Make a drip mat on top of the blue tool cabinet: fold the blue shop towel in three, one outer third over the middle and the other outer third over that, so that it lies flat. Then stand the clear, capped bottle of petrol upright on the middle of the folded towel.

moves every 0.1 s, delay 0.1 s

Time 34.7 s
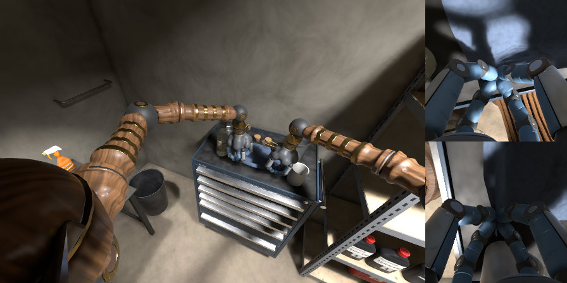C541 R583674394489599505593509535008t500485674i512501673m502513673r488498673e636585297 L540674413510599493598491519007t500515674i511502673m498488673r488500673e440581374

Ri493499496m498494497r507502496 Li493498497m502507497
Rt500504498 Lt500496498r507501497
Rt500504498m498493497r507502497
Li492498496m502508496r508501496
R499499497 L499499496500501501500t500496498
R496499490497500502500t500505498e497499503 L495499489497502502500
R492499481493499503500i492499496r508502496 L491499481493503503500
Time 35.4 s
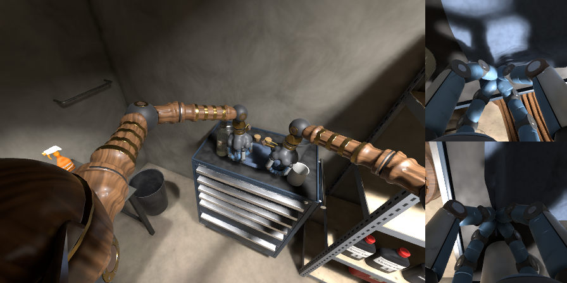C541 R583674393489599505593509535007t500486675i512501674m502513674r489498674e636586296 L540674413510599493598492518005t500513675i511503674m498488674r488500674e440581373

R487498473490499504500 L487498473490505505500t500496498
R484498467488499505500i491499496m498492496 L485498468488506505500
R485499466489500505500t500505497 L485499466488506504500e502504500
R486499469491500505500r509502495e501506498 L486499468490505503500t500496498i491497496
R489499475494499503500i491499495 L489498476494503503500r509500496
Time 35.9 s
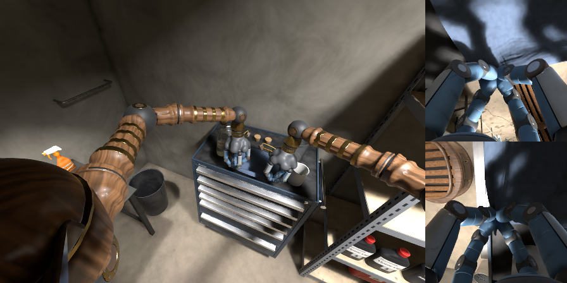C541 R576674378481597488592522533007t500487675i512501674m502513674r489498674e637587295 L533674398502597475600501510005t500513675i511503674m498488674r488500674e439582373

R493498484497499501500m498491495 L493498484497501502500m502509495
R499495496499500500500t500506497 L498495495t500496498i491498495r509500495
R503492506501500499500 L503492506501500500500t500495498
R506491512502500498500 L507491512503500499500r508500495
R508492514503500498500i491499495 L508492514505500499500m502510494
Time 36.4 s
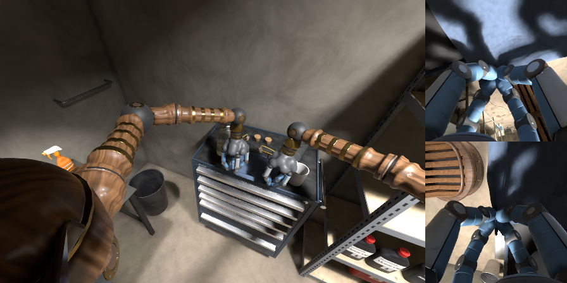C541 R573672373480596483591525533006t500487676i511501674m502512674r489498674e639587294 L530672393499595470600504507005t500513675i511502675m498488675r490500674e437581373

R508494516505501497500 L507494515506500499500t500495497i490498494
R508497516506501496500e495494505 L508497516507499498500m502511494
R508501516507500496500e495496505 L508501516508499497500
R508504515508500496500e497499503 L508504515509500497500
R507509512508500496500 L507509513509500497500
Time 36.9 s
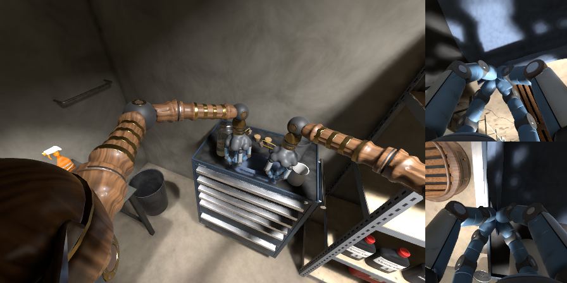C541 R578670383485599492592517534006t500487676i511501675m502512674r489498674e637584297 L535670402502598481600499508005t500512675i511502675m498488675r490500674e439580374

R506511510507501496500 L505512510508500497500
R504512507505501497500 L503512507506500498500
R502510504504500497500 L503510504505500498500
R500506502 L503505500e504503500
R498501500 L502500497m502510494e506498501
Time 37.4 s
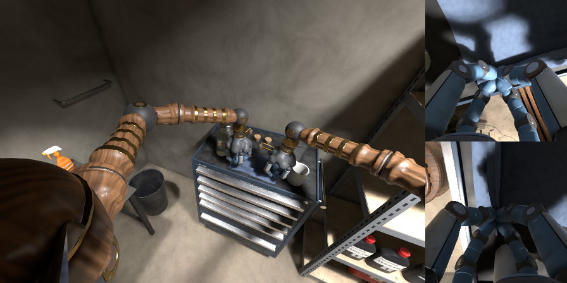C541 R580676389492600503593507535006t500487676i512501675m502512674r489498674e636585297 L538676408506600493600494507005t500512675i511502675m498488675r490501674e439582373

R498498499501500500500t500502499i495499498m498495498r505502498 Lt500498499i495498497m502506497r503499499e506499501
R499497499t500495502i505499502m498505502r495502502 L500498497501502500500t500506502i505498502m502496502r493499503
R499497498502500499500t500491503i511499504m498510504r489502504 L500497497502504499500t500510504i511498504m502490504r487499505
R499497498504500499500t500491503i511499504m499510504r489502504 L500497497504504498500t500508503i511498504m502490503
R499497498505500498500t500491502i511500503m500510503r489501503 L499497496504505498500t500508502i511499503m501489503r489500503
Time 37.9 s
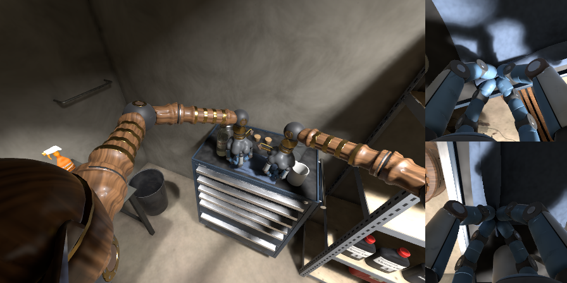C541 R580676389493600505593505535014t500483677i515500676m500516676r485499676e636585297 L538676408507600495600493504014t500518677i515500677m500484677r485500676e438581373

R500496498505501498500t500496500i505500501m500504501r495500501 L498496496505506499500t500503500i505500501m500495501r495500501
R499496498505501498500t500494500i506500500m500506500r494500500 L499497496506506498500t500506500i506500500m500494500r493500500
R499497498505500497500t500498500i502500500m500502500r498500500e501495500 L499497497506505498500t500502500i502500500m500498500r498500500
R499497498506500497500t500494500i506500500m500507500r493500500 L499498497506504498500t500507500i507500500m500493500r493500500
R500497498507500497500t500498500i503500500m500503500r497500500 L500498496507504497500t500503500i503500500m500497500r497500500
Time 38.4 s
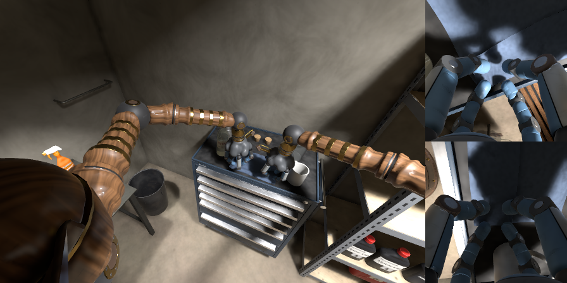C541 R579675389497599514594498535035t500472679i527500679m500527679r473500679e639583295 L538675407510599504599490493034t500527679i527500679m500473679r473500678e433579373

R500497500508500497500t500493500i507500500m500507500r493500500 L505498495508503497500t500507500i507500500m500493500r492500500
R502497503509501496500r495500500 L509499496509502496500
R504501506509501496500t500496500 L509503501509501496500e501502500
R505505508507500497500 L506506506507500497500
R505506510i501500500e496503503 L506505510
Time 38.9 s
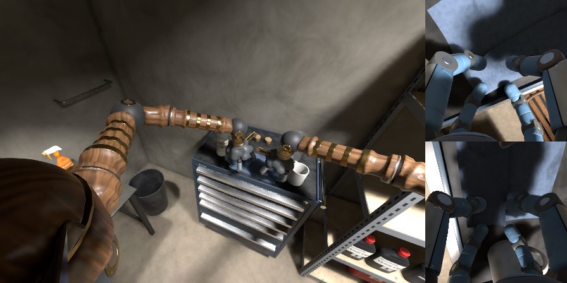C541 R580674392504596529594486533049t500465679i534500679m500534679r466500679e642581292 L541675407517597519598485487048t500534679i534500679m500466679r466500679e430578372

R506505511 L506505512
R506504511 L506505511
R505505509 L505504510
R504503507 L504503508
R503502505 L503503505r500500501
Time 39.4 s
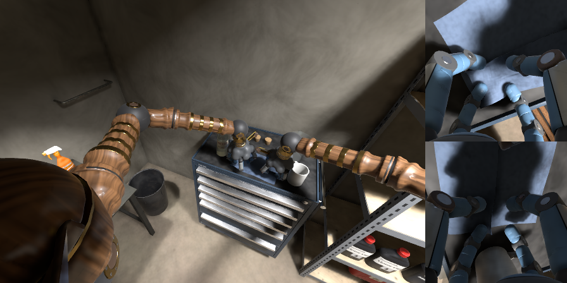C541 R583678398505595531593485533050t500465679i535500679m500534679r466500679e640584294 L544679413518596521598485487049t500534679i534500679m500466679r465500678e434581372

R502501502
hold
Rr498500501 Lm500499500r497500502
Lr496500502
R500498500t500498500i502500500m500502500r495500501 L501499500499498500500t500502500i502500500m499496500r493500502
R500490501500501502500 L502488502495494500500e509496502
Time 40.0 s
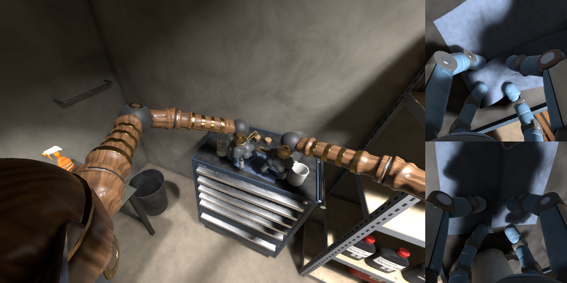C541 R584679400505595531593485533050t500465679i535500679m500534679r467500678e639584295 L545679415518596521598485486049t500534679i534500679m500466679r468500678e435582373

R501480504499502503500t500497500i503500500m500503500r493500501e499492502 L505478507491490500500t500503500i503500500m500496500r492500502e514493503
R502473510499503504500i503500500m500503500r497500501e495489506 L511472517489487500500t500503500i503500500r496500500e525495504
R501474517498503504500t500497500i503500500m500503500r498500500e490493510 L516475526488487500500t500503500i503500500m500498500r498500499e537499503
R502481523498502504500i503500500m500503500r499500500e484499514 L518483531489488500500t500503500i503500500m500498500e545503503
R503489526499502504500r500500499e481502516 L518491533490489500500t500501500e550506501
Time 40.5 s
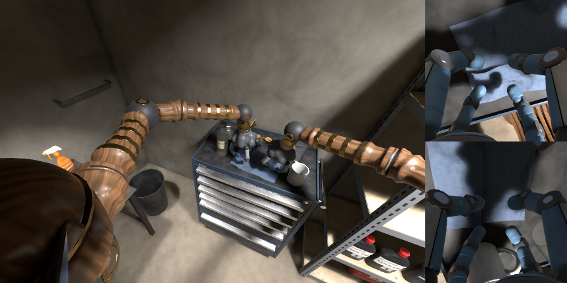C541 R584669405501596529595490529057t500462679i538500679m500538679r460500679e638580297 L549669423515599508598484508058t500539679i538500679m500461679r460500679e444579374

R502494524499502504500t500497500i503500500m500503500r497500500 L516496528490489500500t500503500i504500500m500497500r498500500
R502497518499502503500m500503500 L512498522490488500500
R500498510500501502500r498500500 L506499511494491500500
L502499502
R499498498 L500498498501500500500
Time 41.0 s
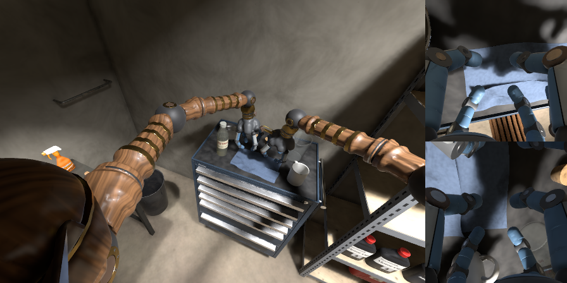C541 R585666416495596526596498526065t500458679i542500679m500542679r458500679e630581302 L556667435515598491595488530064t500542679i542500679m500458679r458500679e465582373

hold
hold
R501505500 L500504499
R502510502 L500510499
R503515503500501500500 L500516499
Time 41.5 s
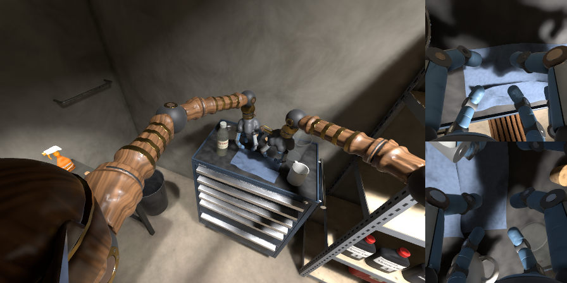C541 R585666416495596527596497526065t500458679i542500679m500542679r458500679e630581302 L556667436515598492595488530065t500542679i543500679m500458679r458500679e466582373

R504518503 L499518499
R503517503 L499517498500501500500
R502514502e489510507 L500514498
R502512502e490506506 L500512498
R502511501 L500511498
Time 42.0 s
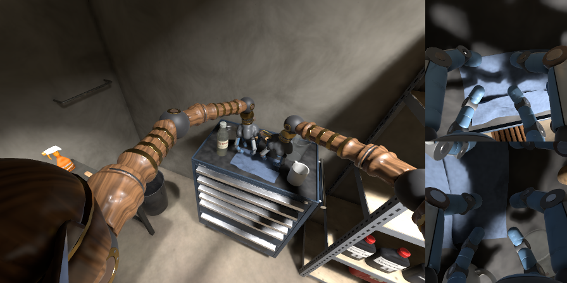C541 R587675419495596526597498525065t500458679i542500679m500542679r458500679e627587303 L556677436515598492595488529065t500542679i543500679m500458679r458500679e468588372

R500507499499500501500 L500507498
R499502497497500502500
R498503497494500503500r497500501
R499504498492500505500r496499502
R499504498491499506500 Lm501499501
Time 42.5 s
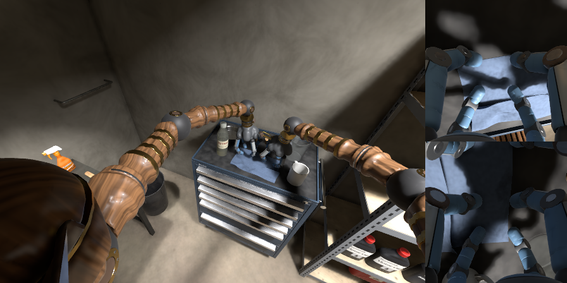C541 R587679419493597522597501526065t500458679i542500679m500542679r461501677e623589306 L556679437515599492595488529064t500542679i542500678m500458678r458500679e469589372

R499504498491499506500t500502500i498500500m500499500r496499502 Lt500498500i500500501m501500501r502500500
R499504498494499504500t500503499i496500499m500497499r499499501 L499503498t500498499i498500500m501501500r503500499
R499504496t500506498i490500497m500491498r505499499 L498504498t500494498i493500498m501507498r508500497
R500505495499500501500t500509497i486500495m499486496r511500497 L498505497t500491497i488500496m501512496r513500496
R500505495t500509497i486500495m499487496r512500496 L498505497t500491496i487499495m501513495r514500495
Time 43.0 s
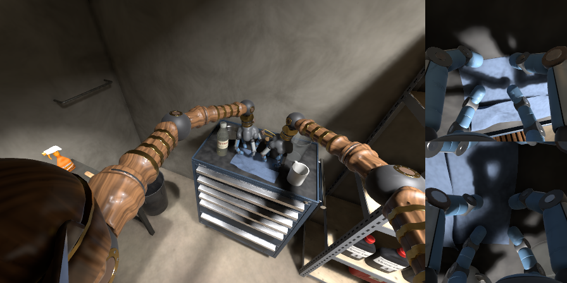C541 R587680418486599509596512526059t500461678i538500678m501539677r463500677e616591310 L556680437515599492595488529059t500540678i540501678m499461678r461500678e469590372

R500503496t500508498i490500496m499490497r509500497 L497503498t500493498i490499497m500510497r511500497
R500501496t500505499i494500498r505500499 L497501498t500495499i494499499
R501500495t500504499i496500499m500496499r504500499 L497500498i496500500m500503500r504500499
R501499495t500503500i497500500m500497500r503500500 L497499497t500495499i494500499m500505499r505500498e506500499
R501499496t500503500i496500500m500497500r503500500 L497499497t500495499m500505499r506500498e506500499
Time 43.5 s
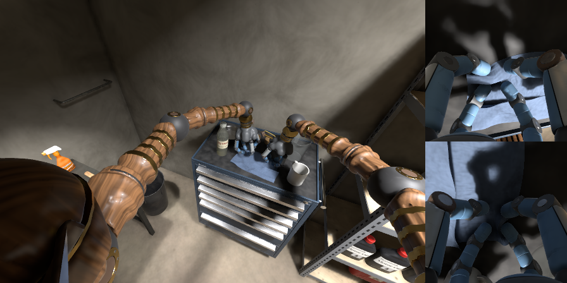C541 R587681417485598509596512526033t500472675i523500673m500524673r477500673e617592309 L555681436515598492595488529034t500529675i525500673m500475673r476500673e467590372

R501499496t500503500m500497500 L498499498i495499499m500505499e508501499
R501500496t500495504i508500506m500508506r492500506 L498499499t500497499i496500499m501504499r504500499
R501500496t500497504i506500506m500506506r493500506 L498499499t500497500i496499499m501504500r503500500
R501500495t500499503i504500505m500506506r494500506 L497499498t500497500i496499499
R501502495t500504501i498500501m499502504r497500504 L497500498t500497500i496499499m501503500r502500500
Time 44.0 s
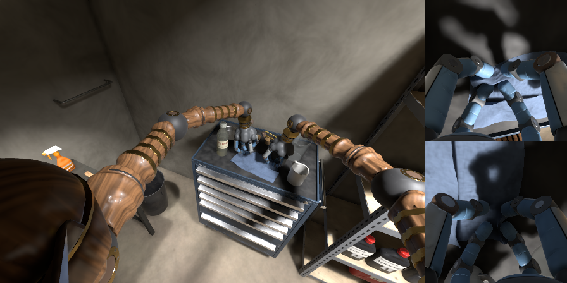C541 R587681416485598509596512526032t500471678i526500678m501523675r478500675e619592308 L553681436515598492595488529022t500523674i520501672m499481672r483500671e466590372

R501503496t500505500i496500500m498500503r499500503 L498500499t500497499i496499499m501503499r503500499
R501504495t500502499i497500499m498502501r497500502 L499499498t500509505i512500507m500488507r488500507
R501504494t500505498i492500497m497496499r503501499 L498499498t500505505i508500507m500492507r491500507
R501504494t500508496i488500494m497492496r507501497 L497499498t500502504i505500506m500494506r495500506
R501504495t500510496i485500493m497490495r509501496 L497502498t500492501i498499504m501502504r506500502
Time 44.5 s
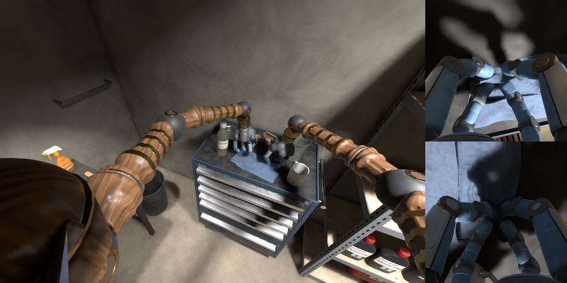C541 R588681414485598509596512526024t500476678i522500678m503520676r481499676e620592307 L552681436515598492595487529026t500526678i520501675m499480675r477500677e465590373

Rr507501497 L497503498t500498499i502499501m501498501r503500499
R500500497m499494497r506501497 L497503498t500494497i495498498m501505498r509500495
R501499496m499495498r505501498 L497503498t500490495i488498494m501512494r516500492
R501499496t500502499i495501498m499495498r505501498 L497501498t500488495i486498494m501513494r516500492
R501498496t500496505i510501506m498507506r489501506 L497499497
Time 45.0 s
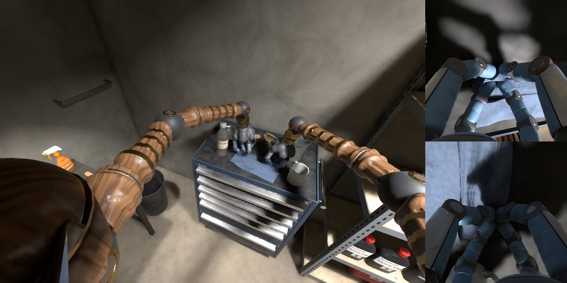C541 R588682413485598509596512526008t500485674i511499673m502513673r487499673e622592306 L551681436515598492595488529013t500518676i514501674m499486674r485500675e463590372

R501498496t500497505m498502506 L497498498
Rt500499503i509501504m499504505
R501497498500500499500t500504501m499500503 L500495498500500501500t500497499i496497498m502504499r505501498
R500493498499500498500t500503499i497501499m499500500r499502501 L501490498501500502500t500501501i501497501m502499502r500500501
R499486498498500497500t500507496i489501495m499492495r508501496e491489507 L501484498502500503500
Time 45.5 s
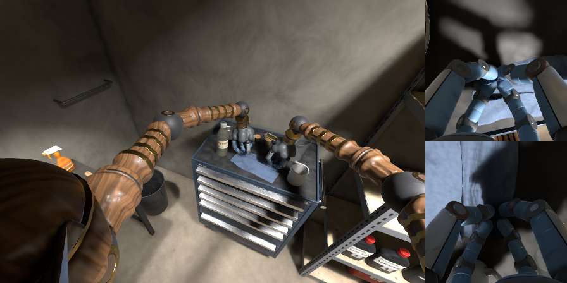C541 R589680412485599509596512526011t500484679i521499679m501515678r480499677e623591305 L550681435515599492595488529006t500515676i512503674m499488674r487500675e462589373

R498480497498500497500t500510494i482500492m500485491r517501492e491486509 L500480497502500503500i499498500m501501500r502500500
R499483498499500498500t500499501i502500501m500502501r498500501 L500485497501500502500t500499500
Rt500497503i501500503m500504504r498500504 L500493497i497498499
L500499498500500501500
Rm500501502r502500502 Lt500498499
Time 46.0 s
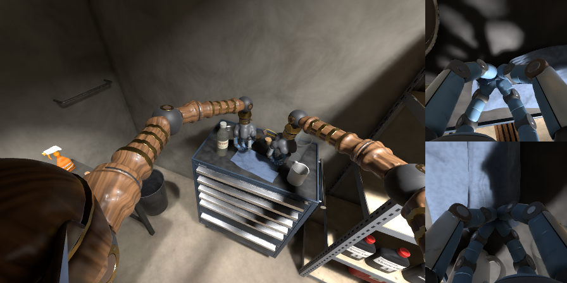C541 R589674412489599507596509526005t500488678i516500677m500512677r482500677e622586307 L550674435511599494595491529009t500515677i514502676m499487676r487499676e462585373

Ri498500500r505500500 Lm501503499r503501498
Rt500505498i495500497m500494497r506500497
Rt500509495i488500493m500487492r512500492
Rt500499500i499500500m501500500r501500500
Rt500495501i503500501m500505501r497500501 L500499498
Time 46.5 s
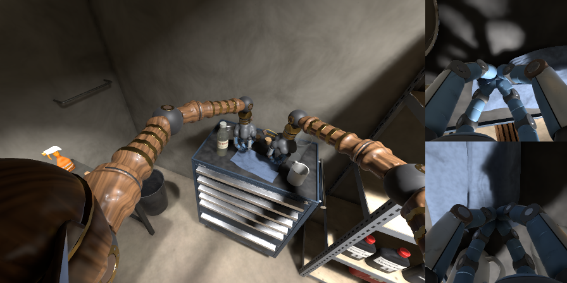C541 R588674412489599506596509526002t500489678i512500677m500511678r487500677e622586306 L550674435510599494595492529008t500515677i513501676m499487676r487499676e462584373

R500499499 L500502499500500499500
R499498499t500496501i503500501m500504501r497500501 L501504499
R498498500501500500500t500497500i504500501m500504501r496500501 L500505499500500499500
R498497500t500497500m500503500 L501505499500500499500
R499497500t500496500i505500500m500505500r496500500 L500505500499500499500
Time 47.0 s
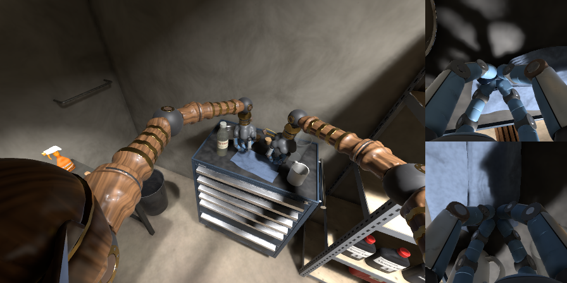C541 R588674412489599507596509526013t500483679i516500679m500516679r484500679e622586307 L550676435512599494595491529008t500515677i513501676m499487676r487499676e462586373

R499497500501500501500t500498500i502500500m500502500r498500500 L501504499
R498498500t500495500i505500500m500505500r495500500 L500504499500500499500
R498498500t500498500i503500500m500503500r497500500 L501504499
R498497500501500500500t500494500i506500500m500506500r494500500 L500502499500500499500
R499497500t500498500i503500500m500503500r497500500
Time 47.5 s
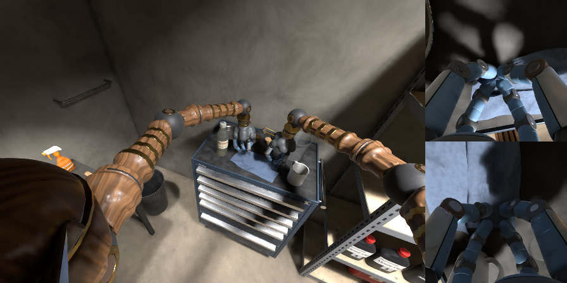C541 R587673413488599508596509526024t500478679i521500679m500521679r478500679e622586307 L550679436513599493595490529008t500515677i513501676m499487676r487499676e463588373

R499497501t500494500i506500500m500506500r494500500
R498497501501500501500t500498500i503500500m500503500r497500500 L500499498
R498497500t500494500i507500500m500507500r493500500
R499498500501500500500t500498500i503500500m500503500r497500500
R499498500501500500500t500494500i507500500m500507500r494500500
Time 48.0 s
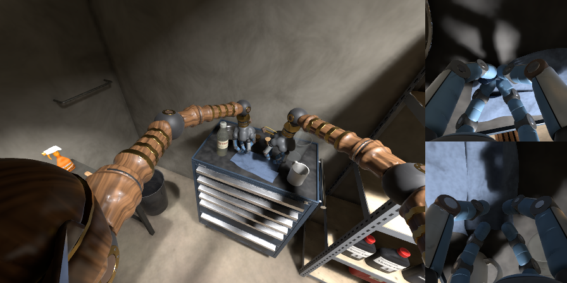C541 R586672414488599509596510526036t500472679i528500679m500528679r472500679e622586307 L551679436514599493595489529008t500515677i513501676m499487676r487499676e463589372

R498497500t500497500i503500500m500503500r498500500
R498497500501500501500t500493500i506500500m500506500r494500500
R498497500t500498500i502500500m500502500r497500500
R499498500501500500500t500494500i506500500m500506500r493500500
R499498500t500498500i503500500m500503500r497500500
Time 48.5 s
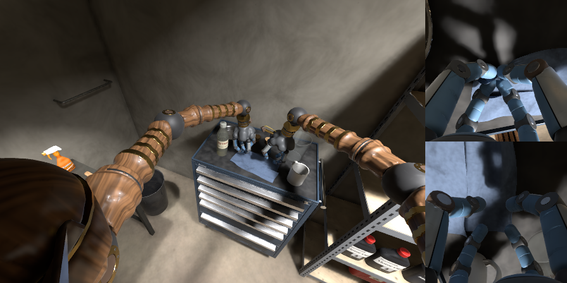C541 R585671416487599510596510526051t500465679i535500679m500535678r466500679e621586307 L550679436514599493595489529008t500515677i513501676m499487676r487499676e463589372

R499498499501500500500t500494500i507500500m500507500r493500500
hold
Rt500496500
hold
R500499499
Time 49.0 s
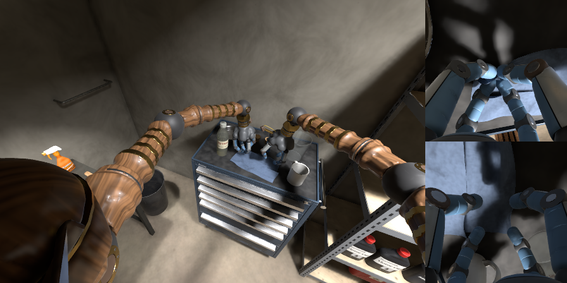C541 R585671416487598512596509526064t500458679i542500679m500542679r458500679e622586307 L550679436514599493595489529008t500515677i513501676m499487676r487499676e463589373

hold
R500500499
R502506500499500500500
R504512501497500500500
R504516502496500500500
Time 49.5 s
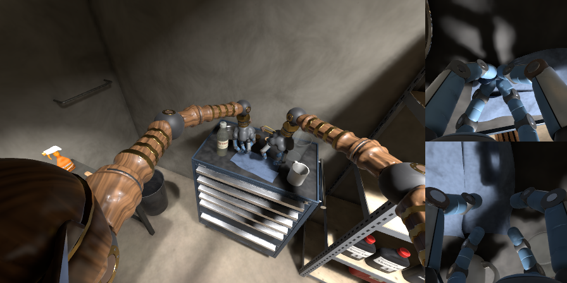C541 R586673417487599510596510526065t500458679i542500679m500542679r458500679e620586308 L550679436514599493595489529008t500515677i513501676m499487676r487499676e463589373

R503516502496500500500
R502514501
R501511499t500503500i498500500m500498500r502500500
R501507497t500503499i497500499m500497499r503500499
R500506496t500506498i492500498m500493499r508501498
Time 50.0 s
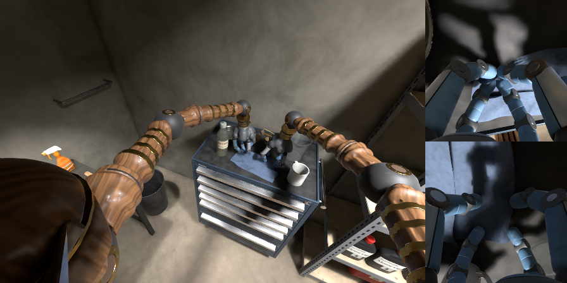C541 R587680418487599505596511526062t500459679i541500679m500540678r459499678e612591311 L551679436514599493595489529008t500515677i513501676m499487676r487499676e463589373

R500506496t500509496i487500495m499487496r513501495
R500506495t500508497m499489497r511501497e496502502
R500505495t500507498i489500496m499490497r510501497
R500502495t500503500i496500499m499497500r503500500
R500501495t500504500i495500499m499496500r504500500
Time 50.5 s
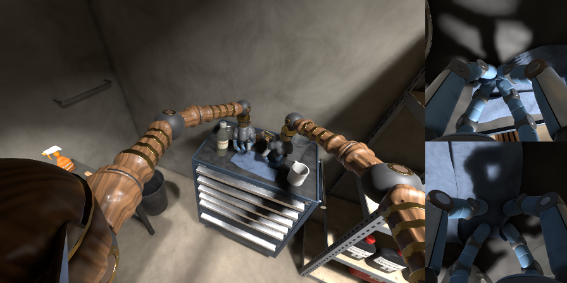C541 R588681417488599505596511526037t500470675i527500673m501526673r475500673e613590311 L551679436514599493595489529008t500515677i513501676m499487676r487499676e463589373

R500501495t500502500i498500500m499499501r500500501
R501501495t500504499i495500499m499497500r503500500
R501501495t500502500i498500500m499499501r500500501
R501500495t500504499i496500499m499497500r503500500
R500500495t500501500i499500500m499500501r500501501
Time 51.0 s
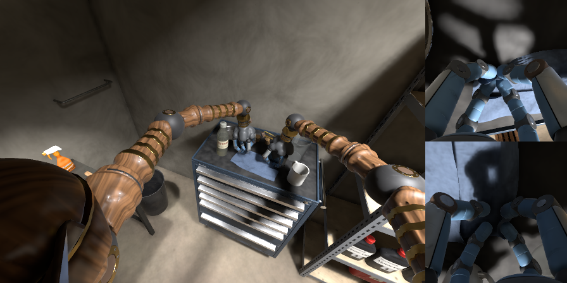C541 R588682416487599506596511526028t500474675i522500673m501522672r479499672e615591310 L551679436514599493595489529008t500515677i513501676m499487676r487499676e463589373

R500501495t500503500i496500500m499497500r503501500
R501501495t500501501i499500501m498499501r500501501
R501501495t500503500i496500500m498497500r503501500
R501501495i498500500m498499501r501501501
R501501495t500504499i495500498m498496499r504501499
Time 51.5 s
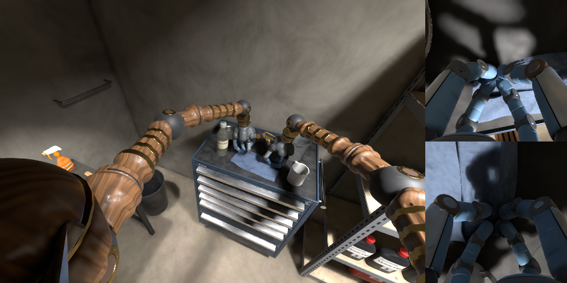C541 R588682414487599506596511526022t500478675i520500673m502519673r481499672e617591309 L551679436514599493595489529008t500515677i513501676m499487676r487499676e463589373

R501501496t500502500i498500500m498499501r501501501
R501501496t500503499i495501498m498496499r504501499
R501501495t500501501i498501500m498499501r501501501
R502501495t500503499i494501498m498496499r504501499
R502500495t500501500i497501499m498499500r501501500
